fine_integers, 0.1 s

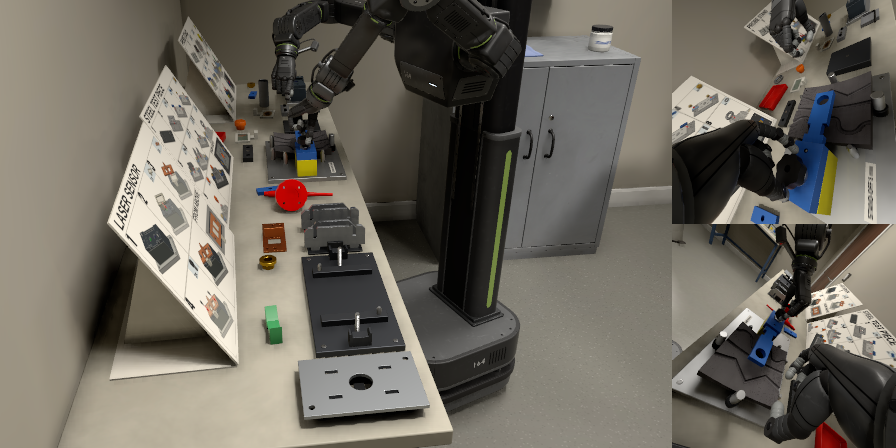R 398 -246 136, 0 -1 -100, 53 85 -1, 20, tips 13 17 90, 14 62 92, 5 37 62, -8 34 56, -18 33 50. L 456 -22 105, -1 -1 -100, -49 87 0, 14, tips -5 -20 104, 30 -57 106, 5 -37 58, -8 -34 54, -18 -33 48. Base. Camera 1083 1339 644, -41 -78 -47, -89 47 0
39840,-24608,13618,8741,30166,-90,2007,1348,1674,9017,1371,6201,9158,515,3682,6216,-828,3371,5557,-1764,3301,4988,45581,-2165,10512,7948,-30280,87,1396,-543,-2035,10430,3035,-5707,10562,502,-3676,5846,-781,-3384,5407,-1772,-3317,4802,0,0,0

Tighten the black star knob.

39854,-24624,13612,8742,30166,-84,2035,1342,1670,9016,1372,6153,9154,516,3682,6226,-829,3380,5577,-1746,3301,5001,45598,-2174,10527,7931,-30281,95,2028,-83,-1491,10481,2684,-6358,10559,500,-3708,5808,-782,-3385,5420,-1720,-3323,4731,4,0,0
